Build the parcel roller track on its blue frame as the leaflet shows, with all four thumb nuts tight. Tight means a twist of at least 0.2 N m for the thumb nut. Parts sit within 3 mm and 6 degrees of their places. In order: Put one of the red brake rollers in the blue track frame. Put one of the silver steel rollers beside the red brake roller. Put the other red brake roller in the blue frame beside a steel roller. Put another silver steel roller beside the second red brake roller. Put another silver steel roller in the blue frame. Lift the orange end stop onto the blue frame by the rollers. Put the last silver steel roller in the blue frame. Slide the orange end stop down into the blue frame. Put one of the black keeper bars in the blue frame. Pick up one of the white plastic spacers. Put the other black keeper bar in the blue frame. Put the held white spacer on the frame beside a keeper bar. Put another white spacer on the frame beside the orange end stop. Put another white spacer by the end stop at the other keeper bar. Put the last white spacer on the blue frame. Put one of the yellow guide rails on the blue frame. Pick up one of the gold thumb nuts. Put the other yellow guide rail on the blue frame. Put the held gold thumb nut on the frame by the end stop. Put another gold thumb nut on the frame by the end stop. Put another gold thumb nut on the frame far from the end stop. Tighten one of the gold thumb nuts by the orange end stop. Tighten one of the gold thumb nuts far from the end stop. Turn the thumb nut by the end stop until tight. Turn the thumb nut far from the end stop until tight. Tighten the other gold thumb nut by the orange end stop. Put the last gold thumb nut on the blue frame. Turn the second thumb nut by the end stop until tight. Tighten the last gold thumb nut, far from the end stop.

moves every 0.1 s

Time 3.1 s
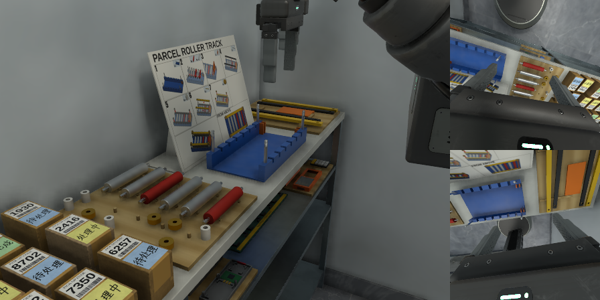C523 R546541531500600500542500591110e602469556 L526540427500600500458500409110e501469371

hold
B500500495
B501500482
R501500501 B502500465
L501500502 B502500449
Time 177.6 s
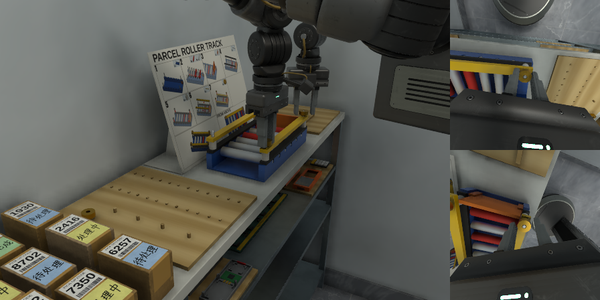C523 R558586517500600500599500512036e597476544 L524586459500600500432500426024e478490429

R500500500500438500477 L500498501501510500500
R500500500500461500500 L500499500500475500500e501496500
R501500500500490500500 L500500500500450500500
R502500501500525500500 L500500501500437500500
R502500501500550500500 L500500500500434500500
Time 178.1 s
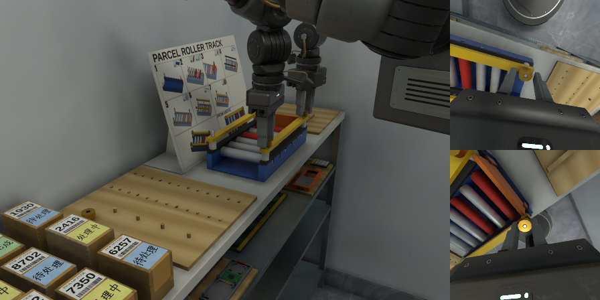C523 R558586517499600500585501553025e596474543 L524586459500600501467501406036e478490429

R502500501500563499500e502508506 L500500500500433500500e501498500
R502500501500567499500 L501500500500433500500
R502501501499569500500 L501500500500433500500
R502501501499569500500e503510508 L501499499500433499500e501498499
R502501501499569500500 L501499499500433499500
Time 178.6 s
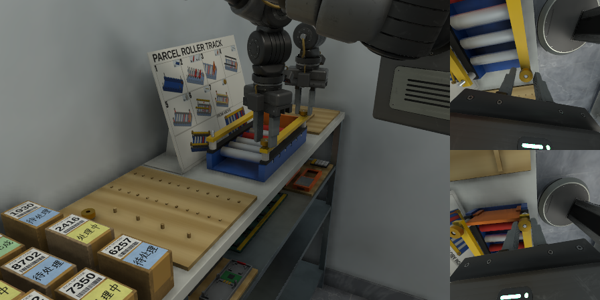C523 R557586517499600500587501451024e598479547 L524586459500600500570500428036e479489429

R503501501500568499500 L501499500500433500500
R503501501499569499500 L501500501500433500500
R503501501499568500500e504510506 L501500501500433500500e502498502
R503501501499568500500 L501500500500433500500
R503501501499568499500 L501500499500433500500
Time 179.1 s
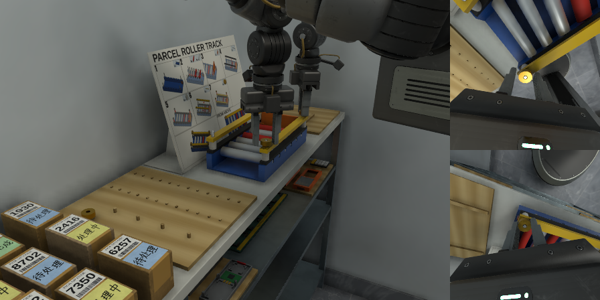C523 R557586517499600500495500400024e599483549 L524586459500600501595500531036e479489430

R503500500499568499500 L501499500500433499500e500499499
R503500500499568499500 L500499500500434499500
R503500500499568499500e502507504 L500499500499433500500
R503500500499568500500 L502499500499433500500
R503500500499568500500 L502499500500433500500e502497502
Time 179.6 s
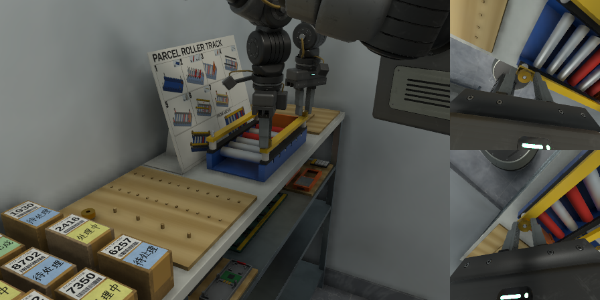C523 R557586518499600500408499461024e600488552 L524586459500600500514500599036e479488430

R503500499499568500500 L501500500500433500500
R503500499499568500500 L501500499500433500500
R502500499499569500500e502509504 L501500499500433500500e501498501
R502500499499568500500 L501499500500434500500
R502500499499568500500e501505502 L501499500500433499500
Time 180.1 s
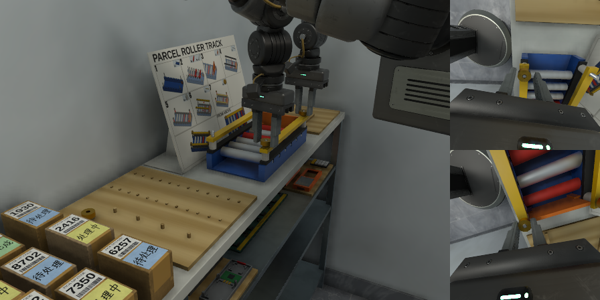C523 R558586518499600500425499566024e601492553 L524586459500600501417499556036e479487430

R501500499499567500500e500496499 L500499500500434499500
R501500499499567500500 L500500499500438500477
R501500500499567500500 L500500500500461500500
R501500500499562500515e501506502 L500500500500491500500
R501500500499539500512 L500499500500525500500e501497500
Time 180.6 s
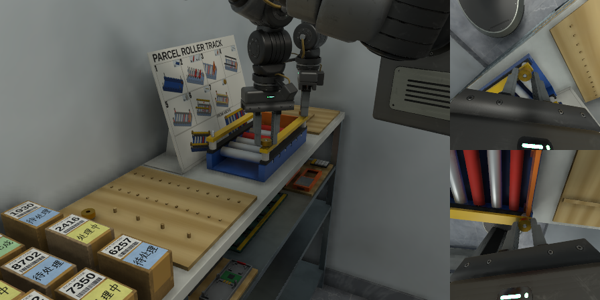C523 R558586518500600501525499597030e601493553 L524586459500600501402500482026e479487430

R501499500500510500500 L500500499500550500500
R500499500500475500500 L500500500500564500500
R499499500500450500500 L500500500500567500500
R499500499500437500500 L499500499500567501500e500499500
R500500499500434500500 L499500499500566501500
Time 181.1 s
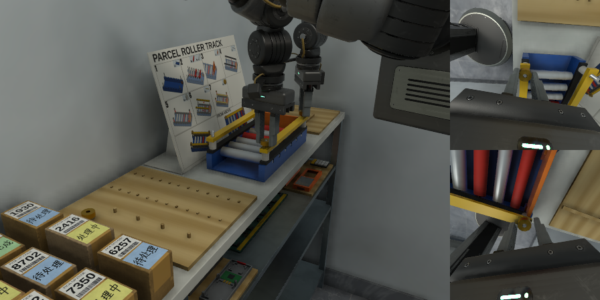C523 R558586518499600500485500599036e601492553 L524586459501600500430500571024e479488430

R500500499500433500500e498491496 L499500499500566501500
R499500499500432500500 L499500500500567501500
R500500500501433500500 L499500500500567501500e499500501
R500500500501433500500 L498500501501567500500
R500499501500434500500e499488495 L499499501501567500500e500498499
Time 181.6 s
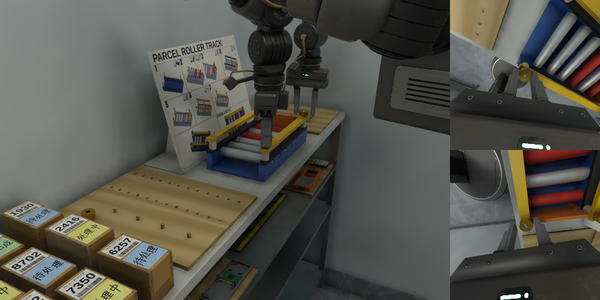C523 R558586517499600500405499530036e600488552 L525586459501600500532500595024e479489430

R500499500500433500500 L499499501501567501500
R500500500500434500500 L499499501501567501500
R500500500500434500500e498491495 L499500502501567500500
R500500501500433500500 L499500502501567500500
R500500501500433500500 L499500502501567500500e500499500
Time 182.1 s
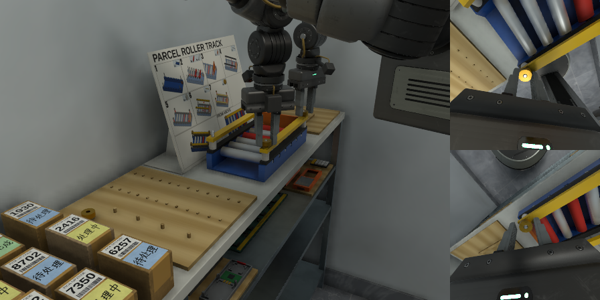C523 R558586517500600500431500428036e599483549 L524586458500600500599500513024e479489430

R500500501500433500500 L500500502501567500500
R500501501500433500500e497489493 L500500502501567500500
R500500500500433500500 L500500502501566500500
R500499500500433500500 L500501502501567500500e499500499
R500499500500433501500 L501501501501568500500
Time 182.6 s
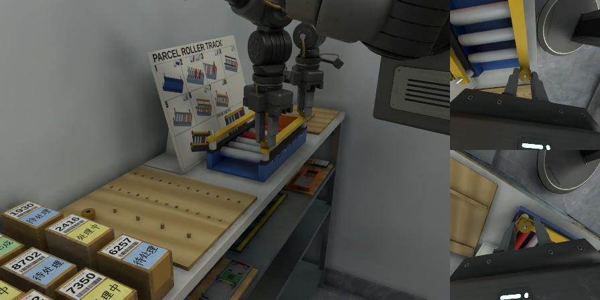C523 R558586517500600500534500406036e597478546 L524586458500600500556500417024e479489430

R500500501500433501500e497490492 L501501501501568500500
R500500501500433500500e499496497 L501500501501567500500
R500500500500433500500 L501500500500567500500
R501500500500433500500 L501500500500567500500
R501500500501438500500 L501500500500563500500e499500499
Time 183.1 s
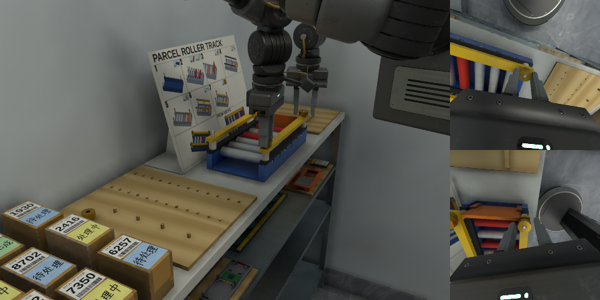C523 R558586518500600500599500489036e597476544 L524586459500600500449500414024e478490429

R500499499501458500500 L501500500500542500500
R500499499500481500500 L501500500500519500500
hold
hold
R500500500500500500500
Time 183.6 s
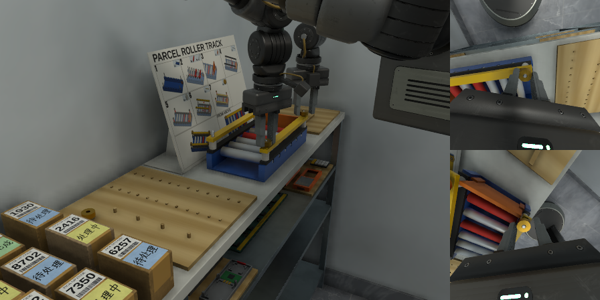C523 R558586518500600500596500526036e596474543 L524586459500600500421500438024e479490430

hold
hold
R500500499500475500500 L501500499500497500514
R500500499500455500477 L501500499500491500512
R500500499500464500500 L501500499500471500500
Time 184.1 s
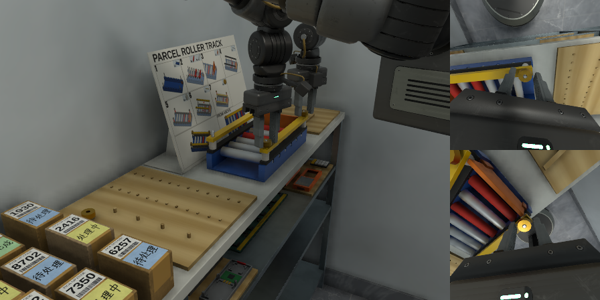C523 R558586517500600500581500559033e596474542 L524586459500600500427500432036e479490430

R500499500500491500500 L500500500500450500500
R500500501500525500500 L500500501500437500500e499498500
R500500501500550500500 L500500501500433499500
R500500501500564500500 L500500501500433500500
R501500501500568500500 L500500500500433500500e500499500
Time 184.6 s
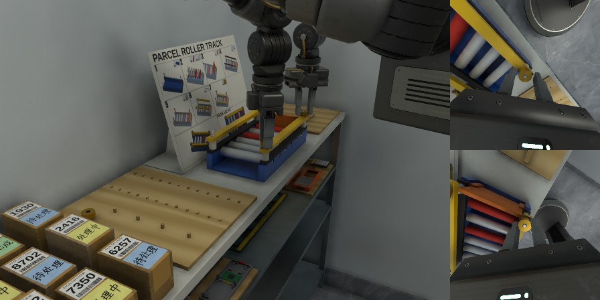C523 R558586517500600500600500504024e596476544 L524586459500600500522500402036e478490429

R501500501500568500500 L501500500500433500500
R501500501500567500500e504508507 L501499500500433500500e501496501
R501500501500567500500 L501499500500433500500
R502500501500566500500 L500499500500434500500
R502500501500567500500e504509507 L500500500500434500500e500498500
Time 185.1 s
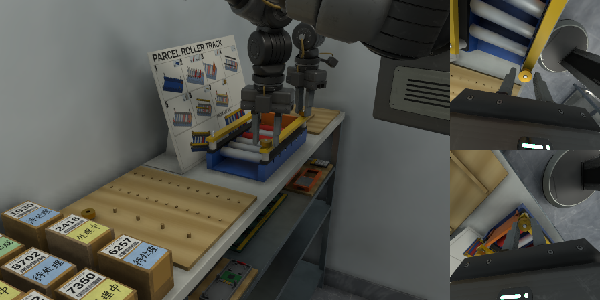C523 R557586517500600500548500412024e597480547 L524586459500600500597500476036e479489430

R502500501500568500500 L501500500500433500500
R502500500500567500500 L501500500500433500500
R502500500499566500500e503510507 L501499500500434500500e500498499
R502500500499567500500 L500499500500433500500
R502500500499566500500 L501499500500434500500
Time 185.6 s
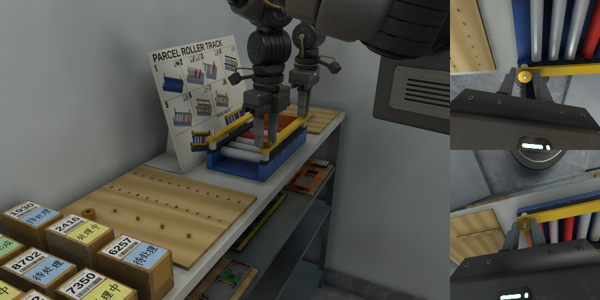C523 R557586518500600500442500419024e599485550 L524586459500600500564500577036e479488430

R502500499499567500500e503510505 L501500500500433500500e501499501
R502500499499567500500 L501500500500433500500
R501501498499567500500 L501500499500434500500
R501501498499567500500 L501500499500433499500e501498500
R501501498499566500500 L500500499500434499500
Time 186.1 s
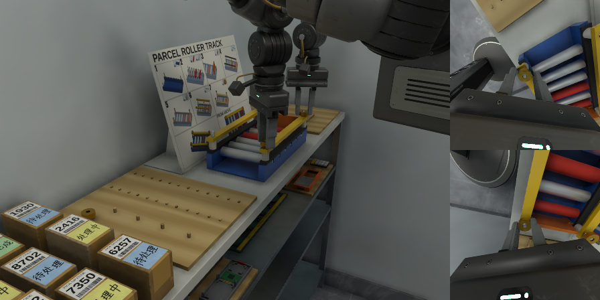C523 R558586518500600500402500517024e600490552 L524586459500600501459499591036e479488430

R501501498499566500500e502509504 L500499500500434500500
R500501498499566501500 L500499500499434500500
R500501498499567501500e501507502 L500499500500433500500
R499501498499567501500e499499499 L500500500500433500500
R499501498499567500500 L499500499500438500477
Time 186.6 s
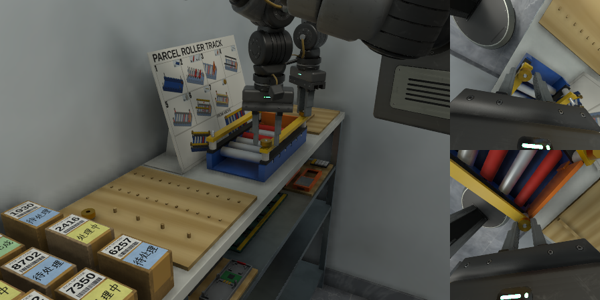C523 R558587518499600500472499596024e600493553 L524586459500600500400500504036e479488430

R499501499499567500500e500501500 L499500500500460499500
R499501499499562500515 L500500500500490499500
R499501500500539500512 L500500500500525500500e500499500
R499501500500510500500 L500501500500550500500
R499500500500475500500 L500501500500564500500e501500501
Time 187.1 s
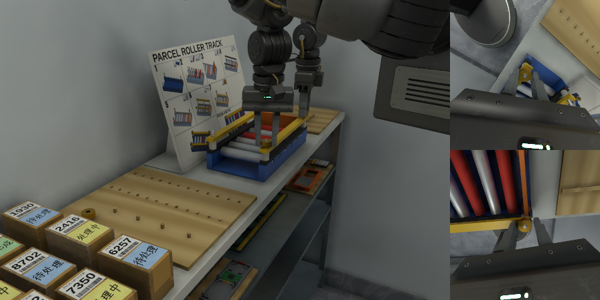C523 R558587517500600501533499594036e600494553 L524586459500600500402500522025e479488430

R499499500500451500500 L500501500500567500500
R500499500500437500500 L500501500500568500500
R501500500500435500500e500491498 L500501500500567500500e501501501
R501500499500434500500 L500501500501567500500
R500499499500434500500 L500501501501566500500
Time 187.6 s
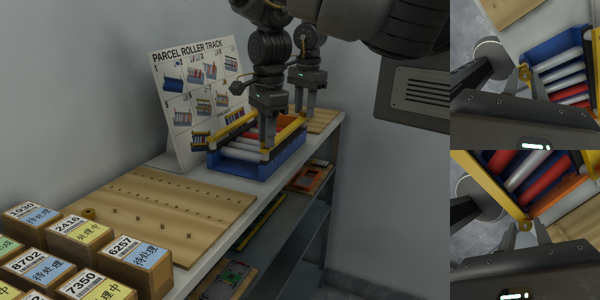C523 R558587517499600500436499577036e600490552 L524586459501600500478500598025e479488430

R500500500500433500500e499490496 L499501501501567500500e500501500
R500500501500435500500 L499501501501566501500
R500500501500434500500 L499501501501567501500
R500500500500435500500e498490495 L499501501500566501500
R500500500500434500500 L500501500500567500500
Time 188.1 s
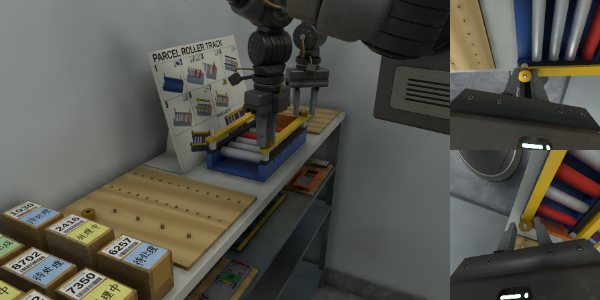C523 R558587517499600499402499478036e599486551 L524586459500600500577500563024e479489430

R500500500501434500500 L500501500500567500500e501501501
R500500500500433500500 L500501500500568500500
R500500500500433500500e497490494 L500501500500568500500
R500499500500434500500 L500501500500567500500
R500500500501434500500 L500501500500567500500e499502500
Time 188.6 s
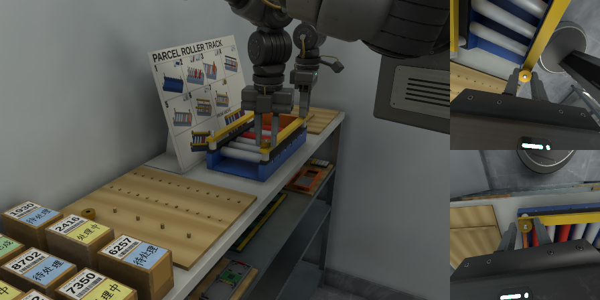C523 R558587517500600500475500403036e598481548 L524586459500600500591500459024e479489430

R500500500500434500500 L500501500501567500500
R500500501500434500500e498489493 L500501500501567500500e500500500
R500500501500434500500 L500501501500567500500
R500501500500439500477 L499501501500567501500
R499501500500461500500 L499501501501567501500
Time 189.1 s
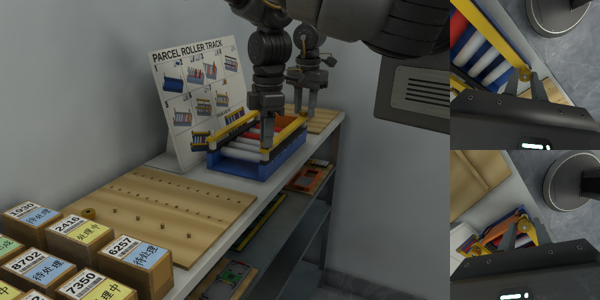C523 R558587517500600500572500430035e596477544 L524586459500600500503500400024e479490430

R499501500500490500500 L499501501501568500500e500501499
R500500500500523500500 L499501501500567500500
R500500499499545500500e502505504 L499501501500563500514
R500500499499557500500 L500501501501539500512
R500500499499560500500 L500501501501510500500
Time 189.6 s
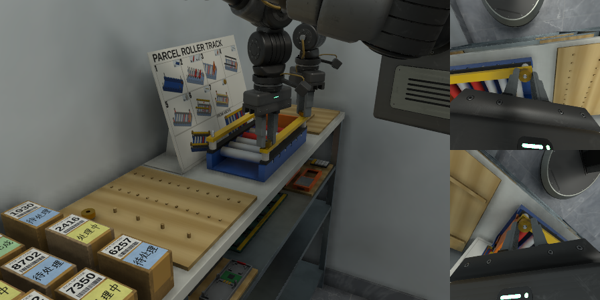C523 R558587517500600500528500404026e597478545 L524586459500600500423500436024e478490429

R500500500500560500500 L500501501500475500500
R500500500500560500500e503508506 L500501501500450500500
R501500500499560500500 L500501501500436500500e501498501
R501500499499560500500 L501500500500432500500
R501500499499559500500 L501499500500432500500
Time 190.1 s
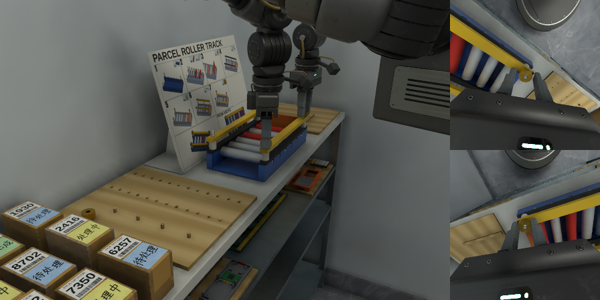C523 R557587517500600500434500425026e598482548 L524587459500600500500500400036e479490430

R501500499500558500500e502508505 L501500500500434500500e500499500
R501500499500559500500 L500500499500433500500
R500500499500559500500 L500500499500434500500
R500500499499560500500e502508504 L500499499500433500500e500498499
R500500499499560500500 L500499499500433500500
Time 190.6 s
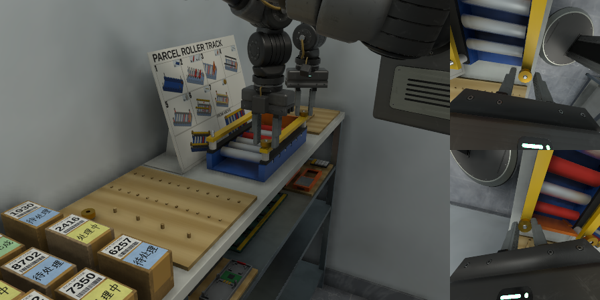C523 R557587517500600500401500513026e599487551 L524587459500600500589500455036e479490430

R500500500500557500500 L500499499500433500500
R500500500500555500500 L500500500500433500500e500497500
R500499500500552500500 L500500500500434500500
R500499500500549501500e502505503 L500499500500438500500
R501500500500533500500 L501499500500458500500
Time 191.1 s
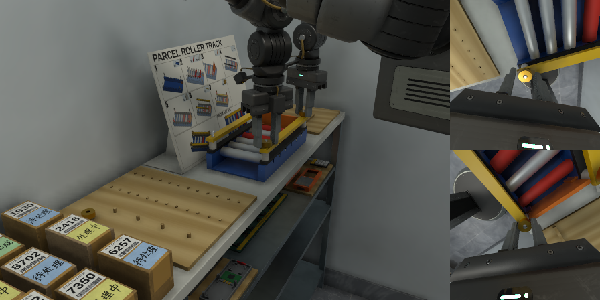C523 R557587517499600500446499584025e600491552 L524587459500600500582500557036e479489430

R500500500500515500500 L500500500500481500500
L500500500500496500500
L500500500
hold
R500500500500507500500 L500500500500487500500
R500500500500519500500 L500500500500463500500
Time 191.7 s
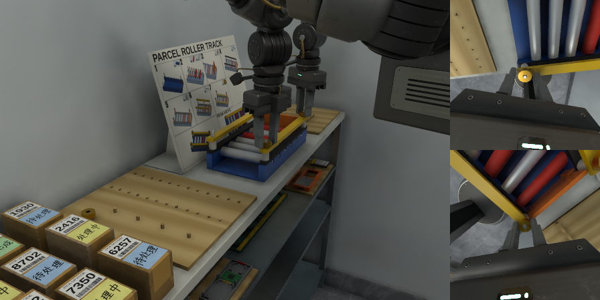C523 R557587517499600500453499588024e600491552 L524587459500600500574500568036e479489430

R500500500500529500500 L499500500500443500500e500499500
R501500500500533500500 L500499500500435500500
R501500500500527500514 L500499500500434500500e500497500
R500500499500516501500 L500500499500434499500
L500501499500433499500e502497500
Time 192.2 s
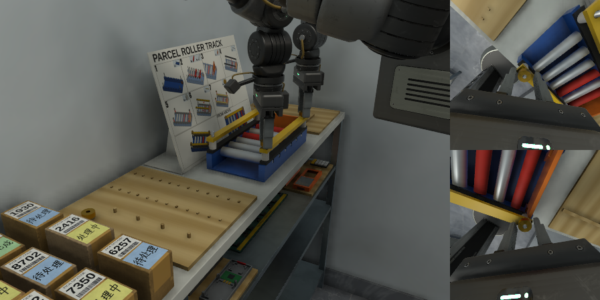C523 R558587517499600500492500600038e600493553 L524586459500600501481499598036e479488429

L500501499500433500500
R501495500 L500500500499434500500
R501486501 L500500500500433500500
R499483502500493500500e503484498 L500500500500433499500e500500499
R495488502500479499500e500487497 L501500500500433500500
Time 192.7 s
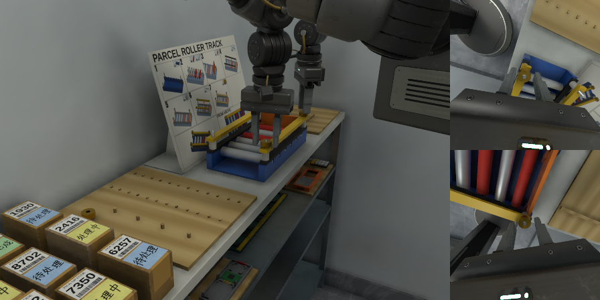C523 R558583518499600500491499600038e601490553 L524587459500600500403500526036e479488430

R493495503500468499500e498491496 L500500500500448500477
R493499504500462500500e497495496 L500500500500475500500
R492499505500460500500e498494497 L500500500500508499500
R492499505500459500500e497493496 L501499500500538500500
R492500505500458500500e496492494 L500500500500557500500
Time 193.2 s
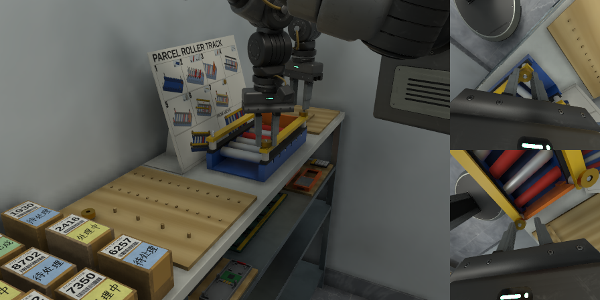C523 R554582520499600500435500576038e600486551 L524587459500600500400500501024e479488430

R491500504500459500500e496494495 L500500500500565500500
R492499504500459500500e496495495 L500500500500565500500
R492499504500460500500e496494495 L500500500500565500500
R492500505500459500500e496493494 L500500500500565501500
R493500504500459500500 L499499500500565500500
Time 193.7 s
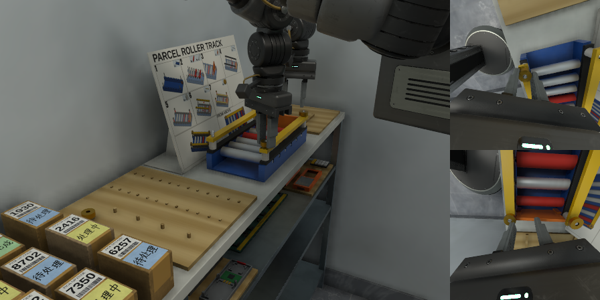C523 R550582522500600499402500517038e598483548 L524587459500600500454500589024e479488430

R492499505500459500500 L499499500501564500500
R489498506500459501500 L499499500501564500500e499501498
R488498507500459500500 L499500500501565501500
R488499507500460500500 L499500500501565501500
R489500507500459500500 L499500500501565500500e500499499
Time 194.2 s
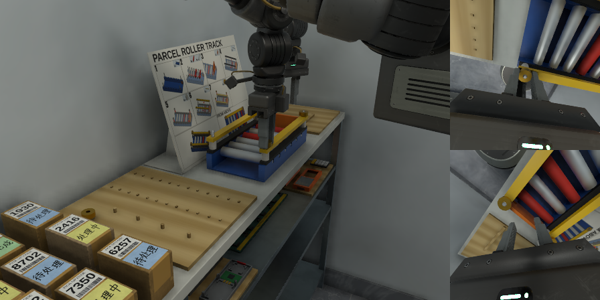C523 R545581525501600499413500451038e595480545 L524587459500600500557500582024e479489430

R490500507500459501500 L499499501500565500500
R491499505500459501500e493491489 L498499501500565500500
R490499505500460501500 L498499501501565500500
R490499505500459500500e493496491 L499499501501566500500
R489500506500459500500e494502495 L499499500501565500500
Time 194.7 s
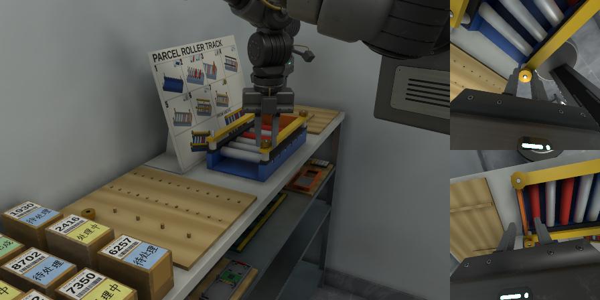C523 R540581527500600499463499407038e592477540 L524587459500600500599500488024e479490430

R489500506500458500500e494506497 L499499500501565500500
R489500507500459500500e495505497 L499499500501565500500
R489499506500459500500e495505497 L499500500500562501500
R491499505501459500500e495504497 L499500500500558501500
R492499504500459501500e496501496 L500499500501555501500
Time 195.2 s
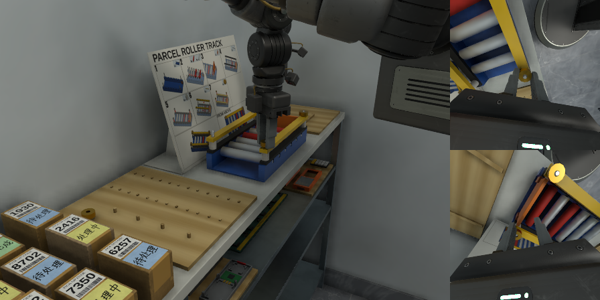C523 R535580530501600500531500405038e589480539 L524587459500600500539500408024e478490430

R493500503500459501500e497501497 L500499500501553500500
R493499504500459500500e496503497 L500499500500542500500
R494499504500459500500e496504498 L500499500500524500500
R493500504500459500500e496503497
R492500505500459500500e496504497
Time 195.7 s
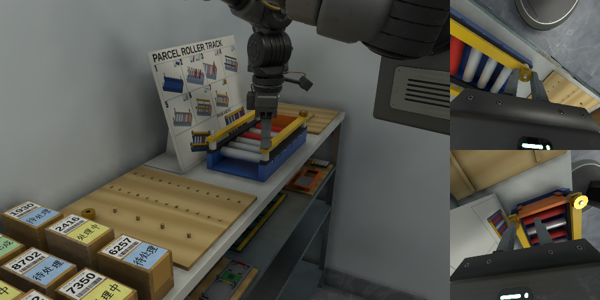C523 R532580532500600500584500446038e587481537 L524587459500600500485500401024e478490430

R491499505500459500500e495502495
R491498505500459500500
R492498505500460500500
R493499504500463500500
R494500503500472500500
